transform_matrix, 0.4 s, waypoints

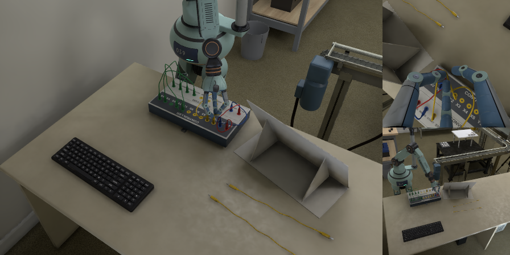R 432 387 178, 35 34 -88, 16 -94 -30, 18, tips 0 -8 142, 18 10 147, -18 11 147. Base. Camera 1337 882 1147, -58 -39 -71, -56 83 0
matrix: 0.924 0.159 0.347 0.432 0.036 -0.941 0.336 0.387 0.380 -0.298 -0.876 0.178; gripper: 0.018; thumb: 0.000 -0.008 0.142; index: 0.018 0.010 0.147; middle: -0.018 0.011 0.147
base: 0.000 0.000 0.000

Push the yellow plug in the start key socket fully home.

matrix: 0.950 0.082 0.302 0.459 -0.068 -0.889 0.453 0.417 0.305 -0.451 -0.839 0.168; gripper: 0.028; thumb: 0.000 -0.030 0.150; index: 0.016 0.009 0.147; middle: -0.015 0.009 0.147
base: -0.001 -0.001 0.001
